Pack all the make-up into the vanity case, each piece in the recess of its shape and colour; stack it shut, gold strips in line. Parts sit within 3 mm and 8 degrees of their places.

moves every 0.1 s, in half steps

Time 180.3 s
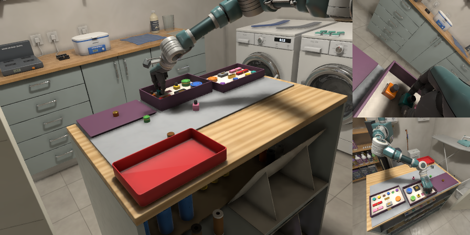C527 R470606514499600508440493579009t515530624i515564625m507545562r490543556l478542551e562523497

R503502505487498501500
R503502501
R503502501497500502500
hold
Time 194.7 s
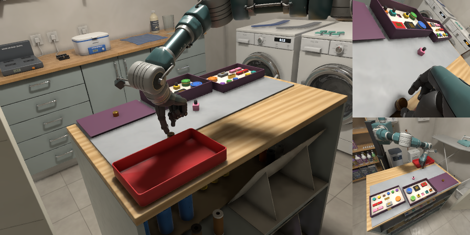C527 R486603429500600500540500592015t515525624i515568625m507543574r490541566l479539559e528523459

hold
hold
R501504497t500497500i499503500
R501510494
R501516494
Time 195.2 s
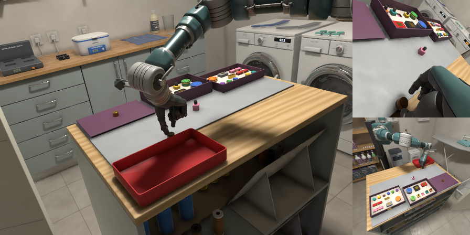C527 R485604428500600500540500592018t515523624i515570625m507543574r490541566l479539559e527524459

R502520496i500501500
R502520499
R503518498
R503512498
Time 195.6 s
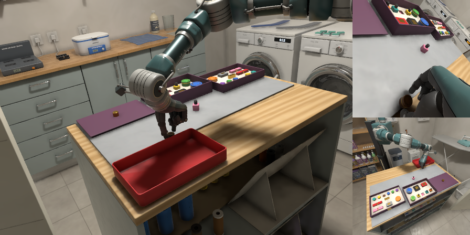C527 R485609428500600500540500592020t515522624i515571625m507543574r490541566l479539559e527526458

R503508498
R502502499
hold
hold
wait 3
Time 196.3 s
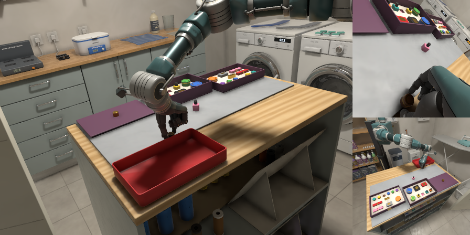C527 R485610428500600500540500592020t515522624i515571625m507543574r490541566l479539559e527527458

R504500500
hold
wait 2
Rt500502500i500498500
Rt500507500i500492500
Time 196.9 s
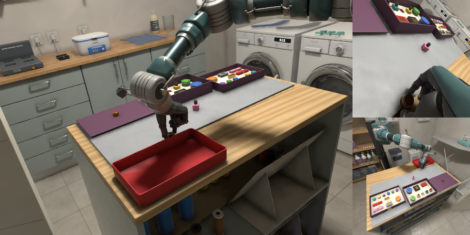C527 R486610428500600500540500592020t515522624i515571625m507543574r490541566l479539559e527527458

Rt500503500i500496500
Rt501505499i501495499m500500499r500500499l500500499
Rt500500501i500498500m499500500r500500501l500500501
Rt500502500i500497500l500500501
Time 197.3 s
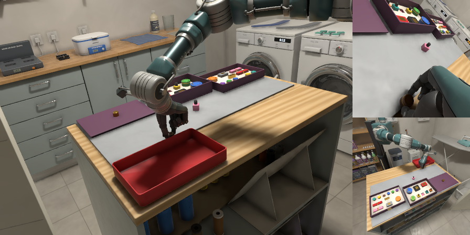C527 R486610428500600500540500592011t515528624i516565625m506543574r490541565l479539559e527527458

R501496497t500503501i499502501r500500501
R502488496t500505500
R503476501t500502499i500497499
R506468517t500505498i501492498m500500498r500500498l500500498
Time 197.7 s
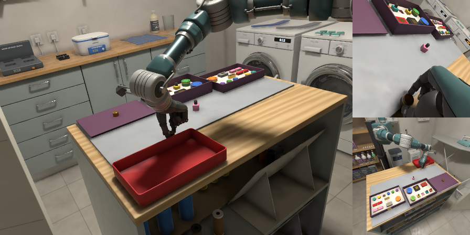C527 R486608428500600500540500592010t515530624i515567626m506543574r490541566l479539560e527526458

R513462539500498500500t501508497i502487496m501500497r500500497
R521466570t501511497i501489497m501500497l501500497
R528470591500496500500m500500497r500500497
R534476604500496500500i501491498m500500497r500500497l501501497
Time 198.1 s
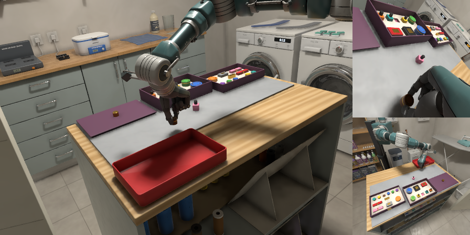C527 R489601441500600500539501592009t515530624i515564625m507543571r490540563l479539557e534521470

R538478607500496500500m500500497
R542482606502496499500m500500497r500500497l500500498
R547484606502496499500m500500497r500500497l500500498
R550484603502496499500e578488566
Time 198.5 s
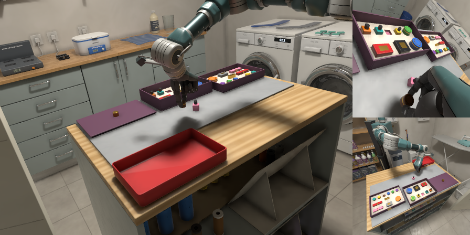C527 R497597463500600499536501593008t515530624i515564625m507543567r491540560l479540554e548518487

R555486603500496500500m500500497r500501497l500500498
R558486601500496500500
R562488600502496499500m500501498r499501498l500501498
R565488596502496499500
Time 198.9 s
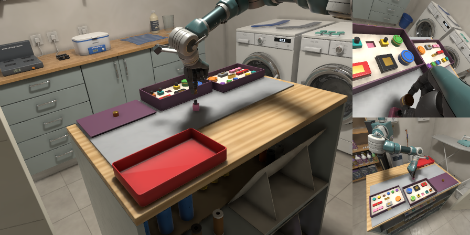C527 R508595485500600499533501595009t515530624i515564625m507544564r490541557l479540552e567518499

R567490593500496500500
R571490592500496500500m500501499r500502499l500501499
R575492590502496499500
R580496587502496499500
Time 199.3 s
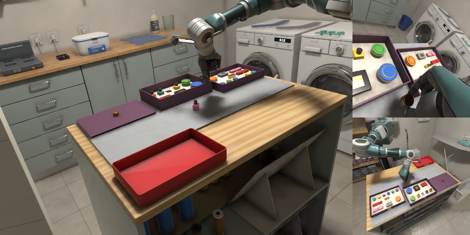C527 R521593505500600499530501595009t515530624i515564625m507545563r490543556l478542551e590523507

R580498584500496500500
R584498582501496502500e616540499
R587500579503496501500e613538491
R591504575502496499500e606534484
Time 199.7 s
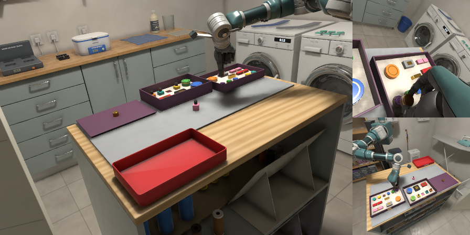C527 R538593522500600499527501596009t515530624i515564625m507545563r490543556l478542551e614531507

R592506572502496499500e600524478
R587514565500496500500e589516476
R580524558e575512476
R560536542502498499500e550508482
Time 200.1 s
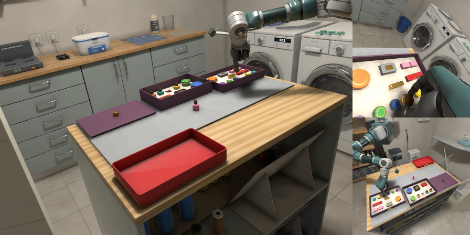C527 R553595535500600499524501597009t515530624i515564625m507545563r490543556l478542551e632535502

R540540524503498501500
R518536510
R507526503
R499514498
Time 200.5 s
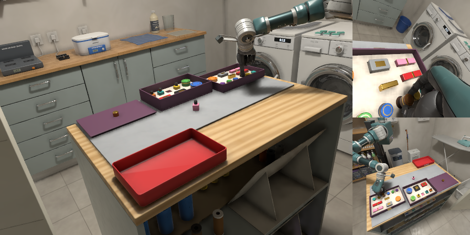C527 R561602541500600500523500597009t515530624i515564625m507545563r490543556l478542551e636535501

hold
hold
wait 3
R498500497
hold
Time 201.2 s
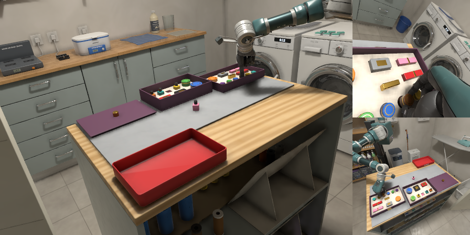C527 R560604540500600500523500597009t515530624i515564625m507545563r490543556l478542551e635535501

hold
hold
R501500497508500502500
R500502496517500504500
R501502494521500503500
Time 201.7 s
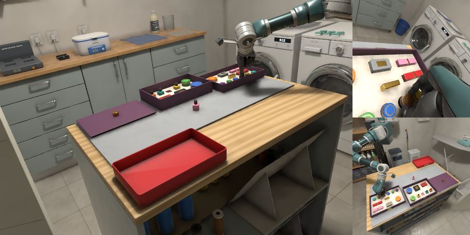C527 R560604540499600505523495597009t515530624i515564625m507545563r490543556l478542551e635535501

R500502496521498503500e492482505
R501504497e488474508
R501506497506500501500e485480507
R500504496e487486506
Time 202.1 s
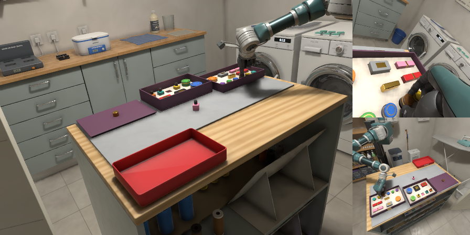C527 R560605540497599515523486596009t515530624i515564625m507545563r490543556l478542551e634531502

R500502493500500500500e489488505
R500500496492500498500
R500500500486500497500
R500502504484500498500
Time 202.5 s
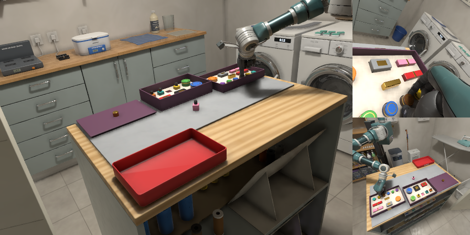C527 R560606540498599510523490597009t515530624i515564625m507545563r490543556l478542551e633529503

R498502504488500500500
R499500503493500500500
hold
hold
